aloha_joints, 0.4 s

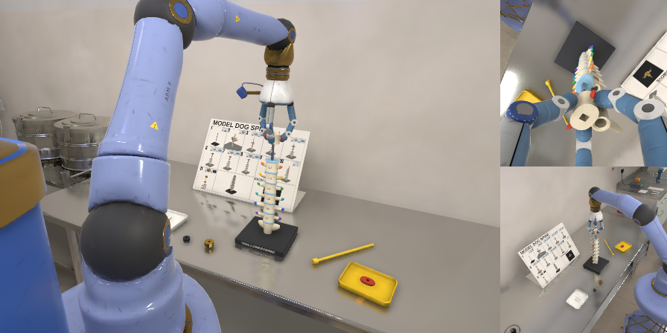R joints -9 31 -48 74 23 85 -21, 524 -180 317, 0 0 -100, 96 -28 0, 24, tips 0 -16 147, 19 10 146, -19 12 146. Torso joints 530. Base. Camera -270 -190 525, 93 8 -35, 10 -99 4
[-0.155, 0.542, -0.837, 1.290, 0.395, 1.479, -0.365, 0.17, 0.000, -0.016, 0.147, 0.019, 0.010, 0.146, -0.019, 0.012, 0.146, 0.530, 0.000, 0.000, 0.000]

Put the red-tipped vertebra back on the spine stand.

[-0.161, 0.546, -0.830, 1.336, 0.397, 1.432, -0.371, 0.06, 0.000, -0.007, 0.143, 0.011, 0.005, 0.143, -0.011, 0.004, 0.142, 0.530, 0.000, 0.000, 0.000]
